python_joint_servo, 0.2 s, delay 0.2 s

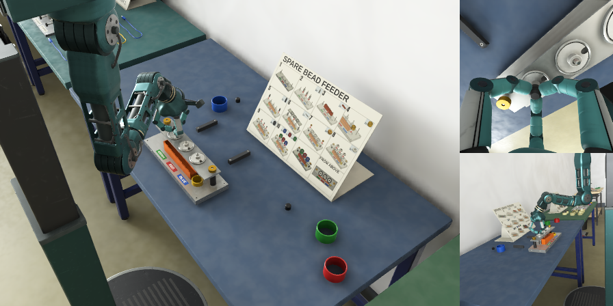R joints -42 -8 114 -15 -68 -157, 329 190 91, 1 0 -100, -94 -35 -1, 13, tips 0 -16 135, 11 7 135, -13 7 135. Torso joints 812. Base. Camera -162 -868 1078, 40 61 -69, 82 -57 -1
arm.servo_j([-0.739, -0.146, 1.991, -0.266, -1.190, -2.743])
arm.gripper.move(0.013)
arm.move_thumb(0.000, -0.016, 0.135)
arm.move_index(0.011, 0.007, 0.135)
arm.move_middle(-0.013, 0.007, 0.135)
torso.move(0.812)
base.move(0.000, 0.000, 0.000)

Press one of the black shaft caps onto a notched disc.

arm.servo_j([-0.739, -0.146, 1.994, -0.266, -1.197, -2.745])
arm.gripper.move(0.018)
arm.move_thumb(0.000, -0.019, 0.135)
arm.move_index(0.014, 0.008, 0.135)
arm.move_middle(-0.015, 0.009, 0.135)
